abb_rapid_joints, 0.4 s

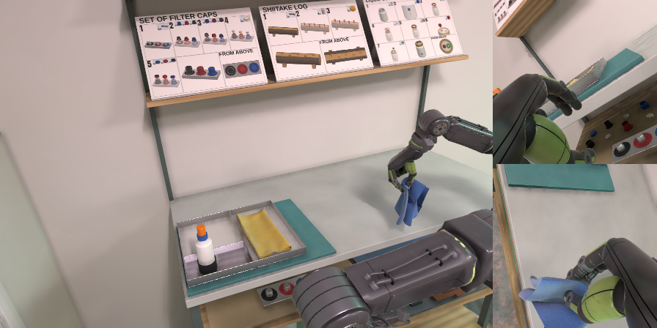R joints 80 19 -63 100 71 -95 31, 451 -1 171, -18 -17 -97, 71 66 -25, 0, tips 15 42 123, 23 55 125, 6 55 124, -10 43 56, -22 42 51. L joints 8 93 -85 129 -73 -76 141, 311 381 1, 70 5 -71, -71 -5 -70, 52, tips 15 -13 124, 23 -80 125, 6 -81 125, -10 -40 66, -21 -39 60. Torso joints 406. Base. Camera -248 731 699, 88 -26 -41, -32 -94 -9
T_ROB_R: MoveAbsJ [79.5,19.0,-63.2,99.8,71.1,-95.4,30.5], vmax, fine, tool0;
T_ROB_R: g_MoveTo 0.0;
T_ROB_R: Set_thumb [15.3,42.2,122.8];
T_ROB_R: Set_index [22.9,54.7,125.2];
T_ROB_R: Set_middle [6.0,54.6,123.9];
T_ROB_R: Set_ring [-10.3,42.7,55.9];
T_ROB_R: Set_little [-21.7,41.6,51.0];
T_ROB_L: MoveAbsJ [7.7,92.6,-84.5,129.0,-73.2,-75.6,141.1], vmax, fine, tool0;
T_ROB_L: g_MoveTo 52.0;
T_ROB_L: Set_thumb [15.1,-13.4,124.4];
T_ROB_L: Set_index [23.4,-80.0,125.4];
T_ROB_L: Set_middle [6.0,-80.7,125.3];
T_ROB_L: Set_ring [-9.7,-40.4,66.4];
T_ROB_L: Set_little [-20.8,-39.0,59.9];
Set_torso [406.0];
Set_base [0.0,0.0,0.0];

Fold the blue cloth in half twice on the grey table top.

T_ROB_R: MoveAbsJ [76.5,23.2,-63.4,115.2,67.0,-94.2,42.8], vmax, fine, tool0;
T_ROB_R: Set_thumb [17.6,56.9,116.7];
T_ROB_R: Set_index [21.4,45.6,121.8];
T_ROB_R: Set_middle [5.7,48.5,121.0];
T_ROB_R: Set_ring [-10.6,43.0,55.7];
T_ROB_R: Set_little [-21.3,41.5,51.0];
T_ROB_L: MoveAbsJ [7.6,92.2,-84.6,128.6,-73.3,-75.7,141.1], vmax, fine, tool0;
T_ROB_L: g_MoveTo 52.3;
T_ROB_L: Set_thumb [15.2,-12.9,124.4];
T_ROB_L: Set_index [23.4,-80.6,125.4];
T_ROB_L: Set_middle [6.0,-80.8,125.3];
T_ROB_L: Set_ring [-9.7,-40.4,66.5];
T_ROB_L: Set_little [-21.4,-38.4,59.5];
Set_torso [408.3];
Set_base [-0.1,0.0,0.0];
